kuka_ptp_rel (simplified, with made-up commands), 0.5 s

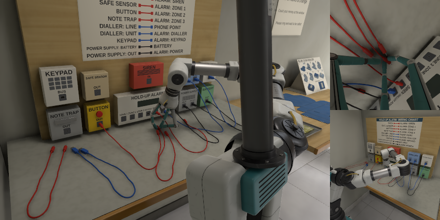R joints 132 61 -110 107 -91 76 -133, 625 -262 12, 34 -1 -94, 94 -3 34, 15, tips 0 -19 167, 9 10 201, -9 3 200. Torso joints 173. Base. Camera -79 362 495, 68 -63 -39, -66 -75 5

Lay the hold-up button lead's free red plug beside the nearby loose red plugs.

GRIP(26.5)
SET_index({index_x 20.6, index_y 8.4, index_z 3.6})
SET_middle({middle_x -22.8, middle_y 5.6, middle_z 2.8})
